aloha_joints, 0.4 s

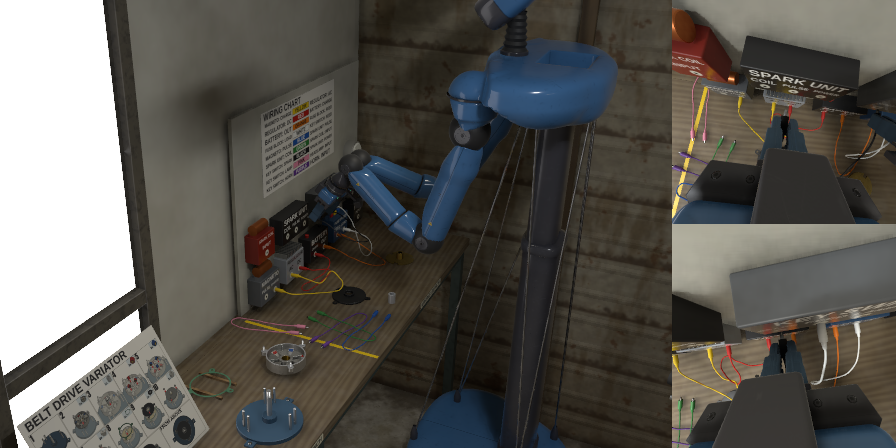R joints -26 22 92 -12 -88 23, 617 -11 208, 48 0 -88, 0 -100 0, 11. L joints -4 11 119 -2 -97 4, 571 189 271, 54 0 -84, 1 -100 0, 11. Torso joints 788. Base. Camera -474 2189 1256, 40 -82 -41, -90 -44 1
[-0.072, 0.186, 2.085, -0.041, -1.697, 0.064, 0.11, -0.446, 0.382, 1.606, -0.212, -1.528, 0.400, 0.11, 0.788, 0.000, 0.000, 0.000]

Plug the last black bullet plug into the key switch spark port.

[-0.072, 0.186, 2.085, -0.042, -1.697, 0.064, 0.00, -0.445, 0.390, 1.593, -0.212, -1.523, 0.400, 0.00, 0.788, 0.000, 0.000, 0.000]
